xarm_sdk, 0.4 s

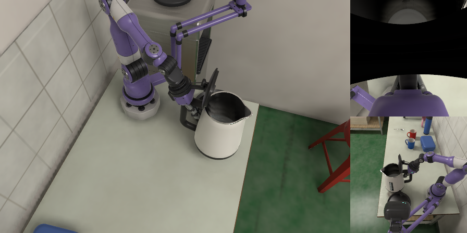R 235 112 172, 34 31 -89, 71 -70 3, 3. Camera 646 -172 924, -48 24 -84, 45 89 0
arm.set_servo_cartesian([234.9, 111.5, 171.8, 178.3, -27.2, 46.0])
arm.set_gripper_position(30)

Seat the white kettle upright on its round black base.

arm.set_servo_cartesian([212.2, 132.6, 175.1, 178.2, -28.3, 62.1])
arm.set_gripper_position(0)
